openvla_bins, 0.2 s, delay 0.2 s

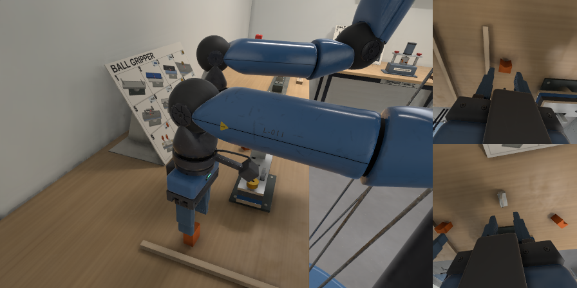R -18 0 630, -6 85 52, 27 -49 83, 37. L -42 136 453, -6 85 53, 41 -46 79, 45. Base. Camera 426, 6 -85 -52

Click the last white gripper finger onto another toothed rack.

125 135 133 128 128 128 100 128 128 128 128 128 128 124 128 128 128
